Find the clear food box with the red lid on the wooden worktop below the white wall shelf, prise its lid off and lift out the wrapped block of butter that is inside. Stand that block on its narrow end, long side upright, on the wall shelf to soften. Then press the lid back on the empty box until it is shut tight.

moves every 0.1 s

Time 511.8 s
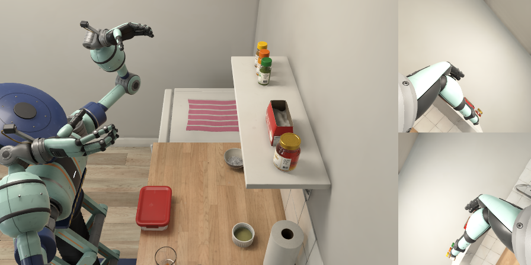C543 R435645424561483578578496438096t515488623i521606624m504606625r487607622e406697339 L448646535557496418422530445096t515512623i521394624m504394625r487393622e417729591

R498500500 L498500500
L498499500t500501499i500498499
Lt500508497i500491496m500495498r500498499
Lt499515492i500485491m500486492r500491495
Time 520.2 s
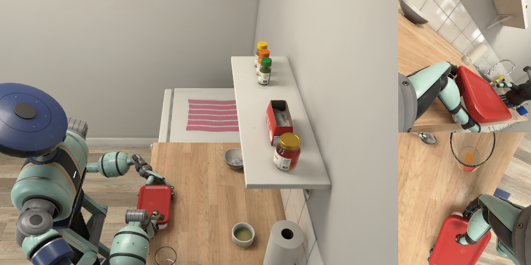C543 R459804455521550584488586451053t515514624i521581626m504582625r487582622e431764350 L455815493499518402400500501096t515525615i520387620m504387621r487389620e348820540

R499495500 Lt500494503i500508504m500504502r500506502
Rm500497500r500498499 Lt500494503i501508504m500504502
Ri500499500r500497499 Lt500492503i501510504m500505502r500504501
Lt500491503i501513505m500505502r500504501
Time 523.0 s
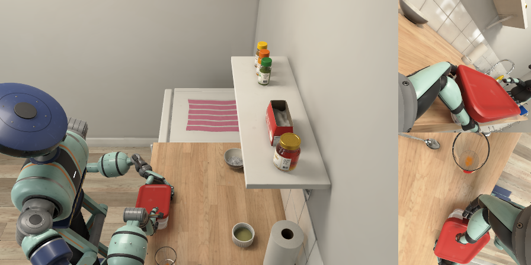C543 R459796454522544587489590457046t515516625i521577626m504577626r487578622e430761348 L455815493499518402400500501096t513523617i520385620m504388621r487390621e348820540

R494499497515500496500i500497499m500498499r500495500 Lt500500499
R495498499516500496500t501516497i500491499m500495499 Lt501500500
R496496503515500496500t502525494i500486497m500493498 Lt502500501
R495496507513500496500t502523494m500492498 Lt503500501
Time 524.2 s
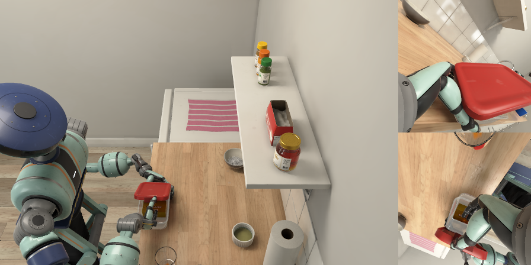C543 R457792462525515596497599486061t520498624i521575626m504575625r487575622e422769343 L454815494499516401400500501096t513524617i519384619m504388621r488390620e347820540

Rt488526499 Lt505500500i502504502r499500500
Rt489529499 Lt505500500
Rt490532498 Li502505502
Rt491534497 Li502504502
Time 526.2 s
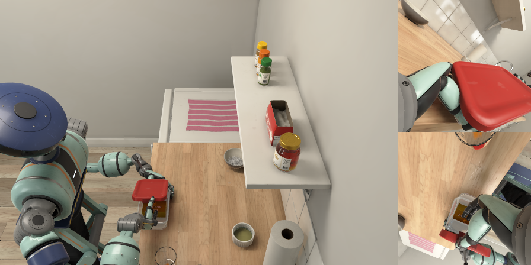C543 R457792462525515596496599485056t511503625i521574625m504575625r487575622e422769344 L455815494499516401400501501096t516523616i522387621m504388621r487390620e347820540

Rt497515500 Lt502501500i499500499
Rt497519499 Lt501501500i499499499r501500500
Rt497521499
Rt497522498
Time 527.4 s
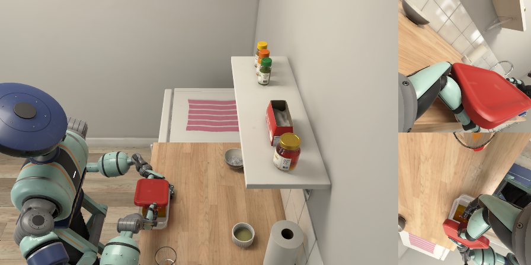C543 R458792462525516595496599485032t518528623i521574625m504575625r487575622e422768343 L454815494499515401400501501096t514523617i520384619m504388621r488390620e347820540

Rt488497501 Li500502501
Rt488496500
Rt488497500 Lt502500499i500503501
Rt488499499
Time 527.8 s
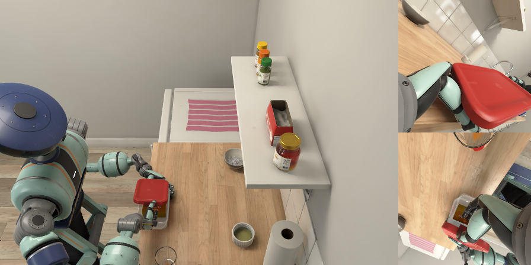C543 R457792462525515596496599485041t515518624i521574625m504575625r487575622e422768343 L454815494499515401400501501096t512523617i520386620m504388621r488390620e347820540

hold
Rt491504499 Lt505501500i501501500
Rt492506499 Lt508501500i501500500
Rt493508499 Lt509501500
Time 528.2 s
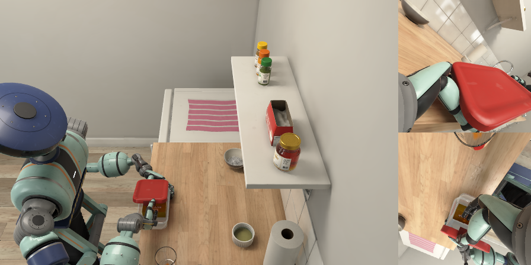C543 R457792462525515596496599485046t512513624i521574625m504575625r487575622e422769344 L454815494499516401400501501096t514524616i521387620m504388621r488390620e347820540

Rt494510499 Lt506501500i500499500
Rt494512499 Lt506500500i500499500
R495501505501499500500t495513499
R494499504505499499500t495513499
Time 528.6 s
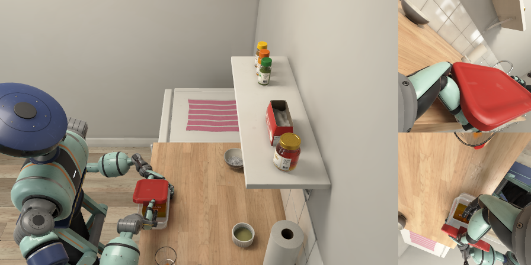C543 R457792462525512596496599488043t513517624i521574625m504575625r487575622e421769343 L454815494499516401400501501096t518524616i521385620m504388621r488390620e347820540

R494497503506499498500t495512499 Lt502500500
R495497503507499497500t496511499
R495497503507499497500t496509499
R495497502507500498500t497507499 Lt500501500
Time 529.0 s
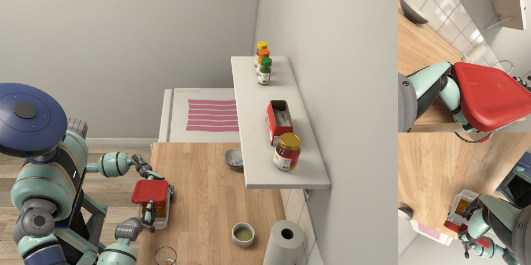C543 R456789462525500597500600500036t512524624i521574625m504575625r487575622e416770340 L454815493499516401400500501096t518524616i521385620m504388621r488390620e348820540

R495496501507500498500t497505499
R495496501507500498500t499502499
hold
Rt501499500
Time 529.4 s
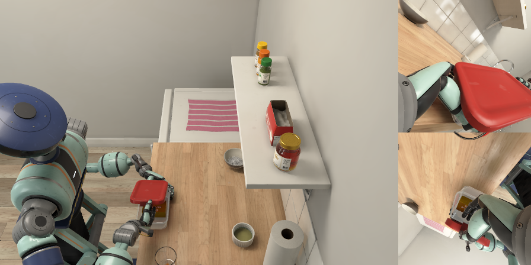C543 R455788461525491596502600508034t512525623i521574625m504575625r487575622e412772338 L454815493499517401400500501096t517525616i521385620m504388621r488390620e348820540

Rt501497501 Lt500499501
Rt502497501
R498499501t501497500 Lt499499500
Rt501498500 Lt499499500
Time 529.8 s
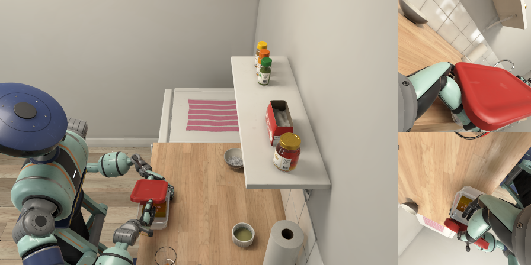C543 R455788461525492597502600508038t514521624i521574625m504575625r487575622e412772338 L454815493499517401400500501096t516524617i521385620m504388621r488390620e348820540

Rt501498500 Lt498499500
Rt501498500
R498500501502500499500
R498500500506500498500t500499500 Lt499500500
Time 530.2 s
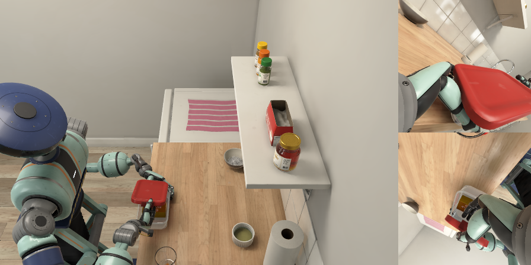C543 R455788462525489596503599510040t515519624i521575625m504575625r487575622e412772338 L454815493499517402400500501096t515523617i521385620m504388621r488390620e348820540

R497501499508500498500
R497500498509499498500
R497500499507500498500 Lt499500500
Li499501500
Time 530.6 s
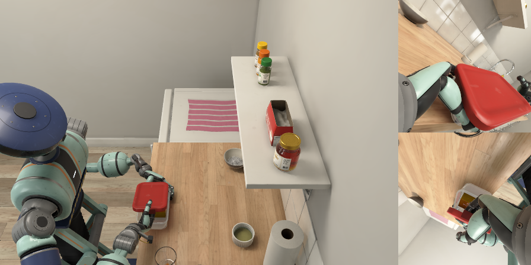C543 R455788461524479595505598521041t515519624i521574625m504575625r487575622e408773336 L454815493499518402400500501096t515523617i521385620m504388621r488390620e348820540

Lt499500500
hold
Li500501500
R498500502498500501500t500503500i500496500m500497500r500496500
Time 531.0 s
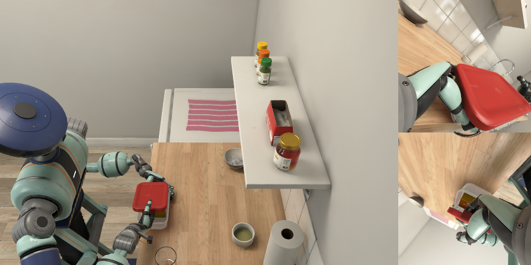C543 R455788461524478595505598521041t515519624i521574625m504575625r487575622e407774336 L454815493499518402400500501096t514524617i520386619m504388621r488390620e348820540

R498502504493500502500t500505500i500495500m500495500r500495500
R498503507488500503500i500495500r500495500
R499503507486500503500t500504500i500495500m500495500r500495500 Li501500500
R499503507487500503500t500504500i500495500m500495500r500495500e527494515
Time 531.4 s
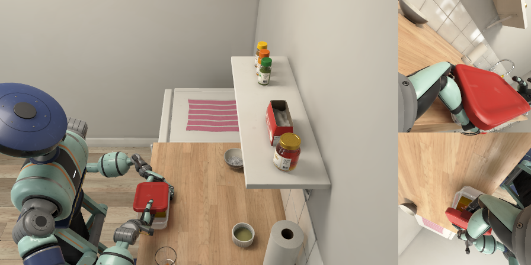C543 R455789463525493597502600507031t515524624i521569625m504570625r487569622e413774339 L454815493499518402400500501096t514524617i520386619m504388621r488390620e348820540

R499503507487500503500t500504500i500495500m500495500r500495500
R499503507487500503500t500504500i500495500m500495500r500494500
R499503507487500504500t500504500i500495500m500495500r500495500
R499503506489500503500t500504500i500494500m500495500r500494500
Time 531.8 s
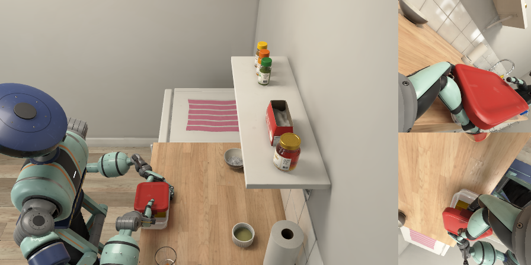C543 R456792466524514596497599486018t515529624i521562626m504563625r487562622e423771345 L454815493499518402400500501096t514524617i521386619m504388621r488390620e348820540

Rt500504500i500494500m500495500r500494500
Rt500504500i500494500m500495500r500494500
Rt500505500i500494500m500495500r500494500 Lt501500500
Rt500505500i500494500m500495500r500494500
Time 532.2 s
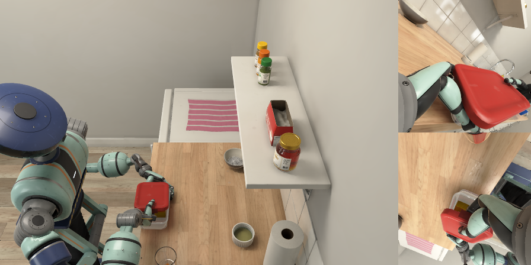C543 R456792466524517595496598483007t515534624i521555626m504557625r487555622e426771348 L454815492499518402400500501096t514524617i521386619m504388621r488390620e348820540

Rt500505500i500495500m500495500
Rt500505500m500495500
Rt500504499i500496499m500500499r500496499
Rt501510497i499493497m500500499r500496500
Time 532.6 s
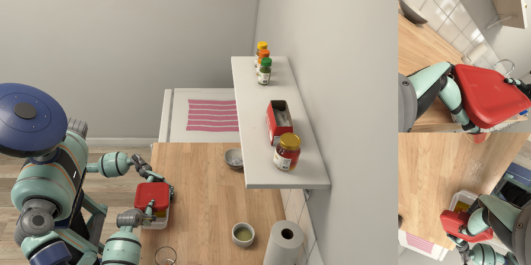C543 R456792466524517595496599483004t515534625i522553627m504553625r487551622e425771348 L454815493499518402400500501096t515524617i521386619m504388621r488390620e348820540

R498500500t502516494i499489495m500499498r501498499
R498501501t502517494r501497499
R498500501i499492497m500497499r501496498
Rt501514495r500496498
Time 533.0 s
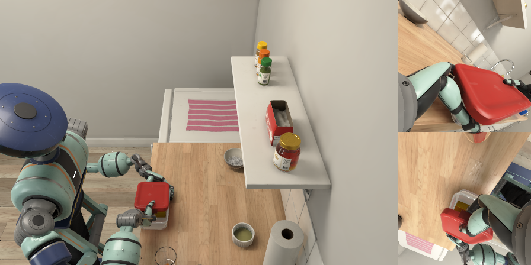C543 R456793466524517595496598483000t516537624i521551625m504552624r487551622e425771348 L454815493499518402400500501096t515524617i521386619m504388621r488390620e348820540

hold
R498498500 L499499502t499501499i500498499m500498499r500498499
R498489501 L499497510t500506497i500494496m500492495r500493496
R498479502 L499495520t498506497i500493495r500491494
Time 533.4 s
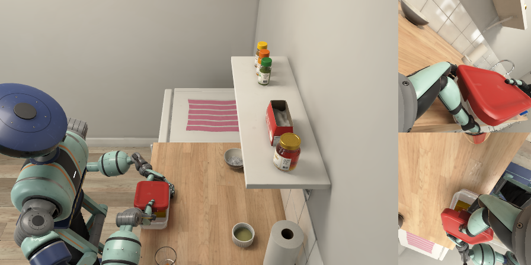C543 R456791466524517595496598483000t516537624i521551625m504552624r487550622e426770348 L455814494499518402400500501096t514526616i521384618m504385620r488388619e348820541

R499474501 L498494525t501503498m500494496r500491494
R500473498 L499492524t501499500r500494496
R504475484 L500489519502503497500
R508477469 L501485513505506494500i500501500r500499499
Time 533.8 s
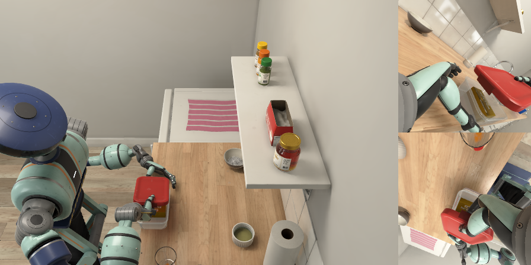C543 R457780464524518595496598483000t516537624i521551625m504552624r487550622e427764346 L455811504498519402400501503096t515528614i521379614m504379616r488379613e349818547

R511481459500500500500 L502483507509508491500
R510483456 L503483502511510490500
R508486455 L503481500511511489500
R506489454 L503480499511511488500
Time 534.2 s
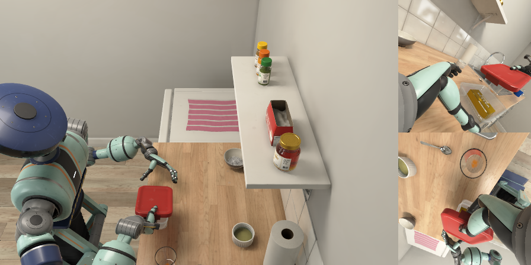C543 R462773443524518595496598483000t516537624i521551625m504552624r487550622e414755333 L456803506487536408403516520096t515528614i521380614m504379616r488378612e358816556

R502492452e464485479 L503480499511511488500
R499494450500500500500e463483481 L503481498511511489500
R497496450 L502481497511511489500
R497498450t500514495 L501482496511510488500
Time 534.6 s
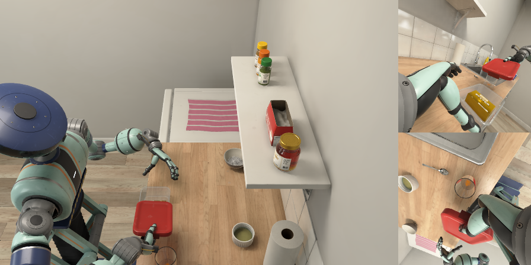C543 R462770422524517595496599483000t516537624i521551626m504552624r487550622e394747323 L458796505480554418412526539096t515528614i521380614m504379616r488378612e370813564

R497497450 L500484494511510488500
R496498453 L499486492511511489500
R497498471 L498488491511511489500
R498499490 L497490490510511489500
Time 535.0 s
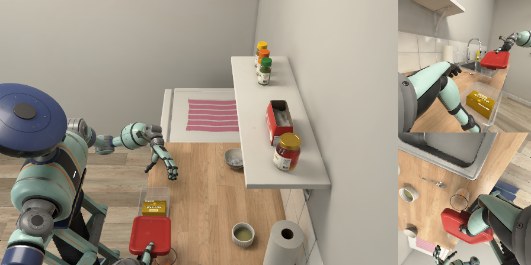C543 R462770406524517595496599484000t515537624i521551626m504552624r487550622e379741319 L458792502478570432424532557096t515528614i521380614m504379616r488378612e381809569

L497493490510511489500
L496494490511511488500e530493498
L494495489511510488500
L493496487511510489500
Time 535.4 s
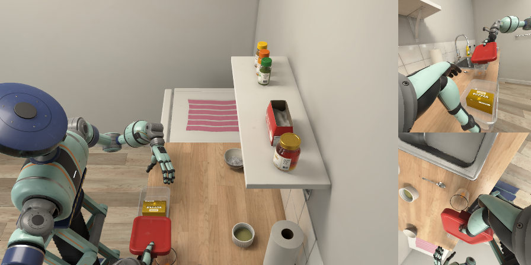C543 R462770406524517595496599483000t515537624i521551626m504552624r487550622e379740319 L456790498481583447440533573096t515528614i521380614m504379616r488378612e390806571

L493497486511511489500
L493498486511511488500
L493500486511511488500
L492501485511511489500
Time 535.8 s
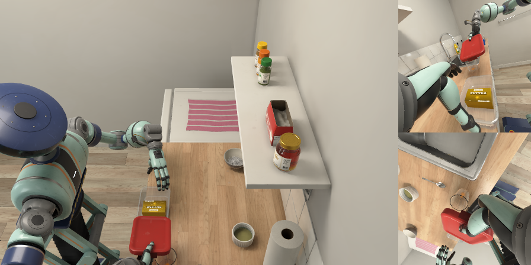C543 R462770406524517595496599483000t515537624i521551626m504552624r487550622e379740319 L455790493488592463457529585096t515528614i521380614m504379616r488378612e399802571

R498499499500500500500 L491501484511511489500
R498499499 L490502483511510489500
L489502482510510489500
L489502482510511488500
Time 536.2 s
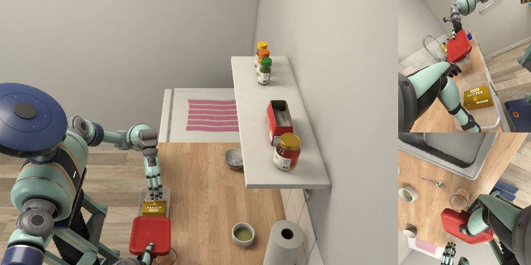C543 R462770406524517595496598483000t515537624i521551626m504552624r487550622e379740319 L451792486500598482477518596096t515528614i521380614m504379616r488378612e407800568

L490503483511511488500
L490503483511511489500
L490503482511511489500
L490503483510510489500
